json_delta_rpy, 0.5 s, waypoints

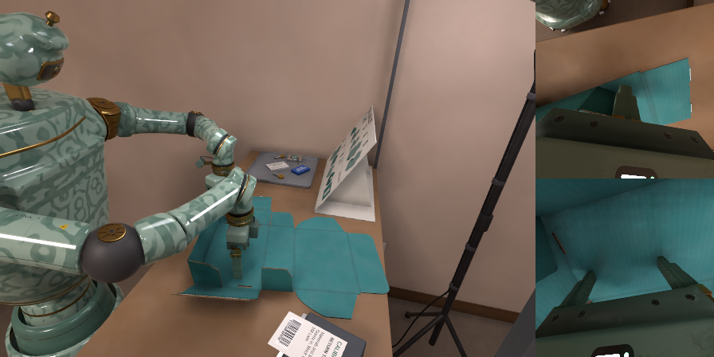R 562 27 15, 1 0 -100, -2 100 0, 107. L 472 230 36, 0 0 -100, 54 84 0, 0. Base. Camera 694 -551 565, -10 88 -47, 99 12 0

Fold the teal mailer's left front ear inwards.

{"right": {"position": {"x": -0.9, "y": 0.5, "z": -15.5}, "rotation": {"roll": 0.0, "pitch": 0.5, "yaw": 0.0}}, "left": {"position": {"x": 36.8, "y": -43.7, "z": -2.1}, "rotation": {"roll": 0.2, "pitch": 0.1, "yaw": 19.1}}, "base": {"forward": 0.1, "left": 0.1, "turn_left": 0.0}}
